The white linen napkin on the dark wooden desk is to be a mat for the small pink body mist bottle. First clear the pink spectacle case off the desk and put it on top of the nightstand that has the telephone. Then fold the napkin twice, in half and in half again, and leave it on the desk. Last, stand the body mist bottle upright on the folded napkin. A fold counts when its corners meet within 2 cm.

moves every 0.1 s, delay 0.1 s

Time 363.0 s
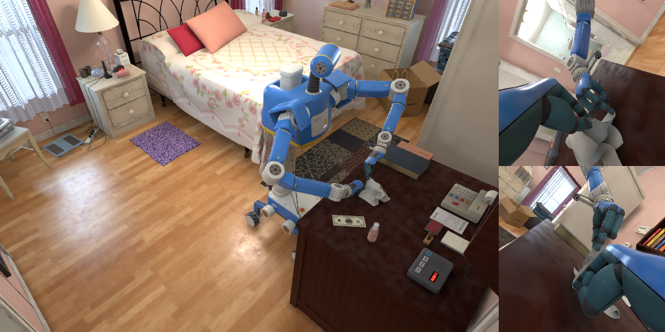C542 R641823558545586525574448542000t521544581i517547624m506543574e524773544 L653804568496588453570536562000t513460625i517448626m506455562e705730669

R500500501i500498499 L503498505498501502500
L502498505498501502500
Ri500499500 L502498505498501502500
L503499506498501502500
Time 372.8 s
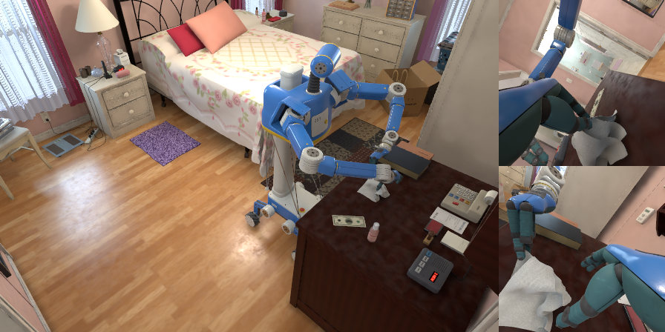C542 R669798548504597524590486541089t516496624i521598625m504601625e566746536 L659803577483581444568551553000t513461625i517448626m506455562e709745687

R499513502500502501500t500514500i500488500m500488500
R500513501500502500500t500514500i500489500m500488500
R500513502500502500500t500513500i500489500m500488500
R500513502500502500500i500489500m500488500
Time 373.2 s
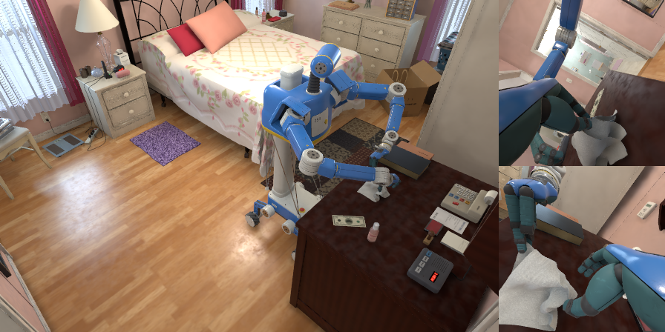C542 R669804548504597524592487538054t515514624i521582626m504584625e566749536 L659803577483581444568551553000t513461625i517448626m506455562e709745687

R500512502500502500500t500502500i500495500m500494500
R500510501t500501500i500496500m500495500
R499505501499501500500i500498500m500499500
R499501501t500506499i500494499m500498500
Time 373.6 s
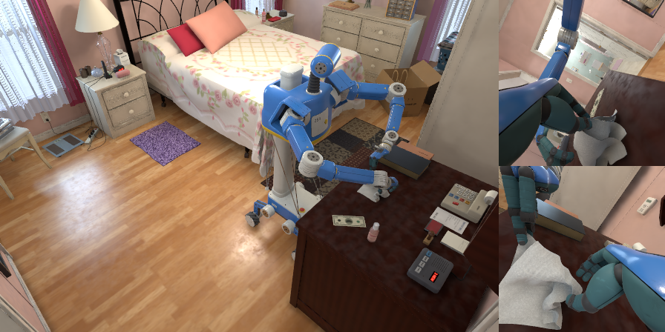C542 R670810549504597525592487536038t516521624i521573626m504574625e566752536 L659803577483581444568551553000t513461625i517448626m506455562e709745687

Rt500502500i500498500
Rt500507499i500495499m500497500
Rt500498500i500502500m500499500
R499499502t500502500i500497500m500495500
R498499505t500502501
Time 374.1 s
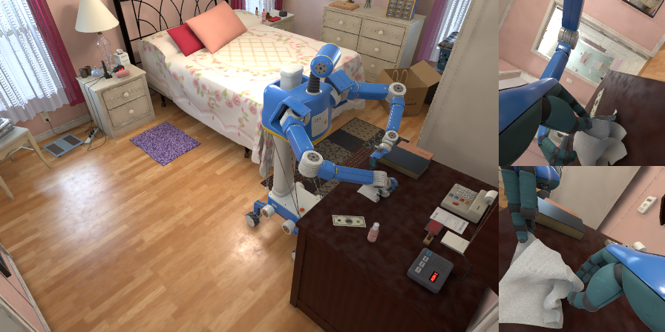C542 R670810549504597524593487535029t516526624i521568625m504571625e566752536 L659803577483581444568551553000t513461625i517448626m506455562e709745687

R497498506m500495500
Rt500499500i500501500m499500500
R499498502t500505498i500496499m500498499
Rt500512497i500491498m500496499
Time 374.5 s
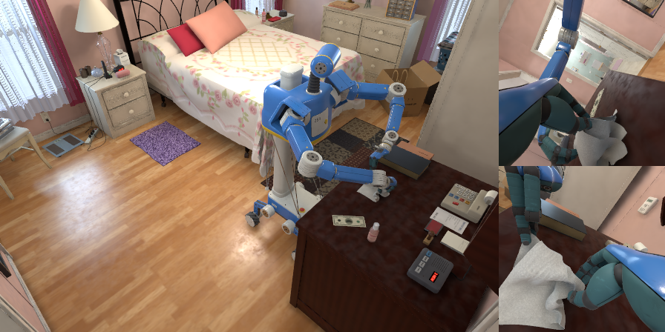C542 R669810550504597524593487535024t516527624i521566625m504567625e565752536 L659803577483581444568551553000t513461625i517448626m506455562e709745687

Rt501515496i499489497m500494498
Rm500496499
Rt501507498i500495499m500497499
Rm500498500
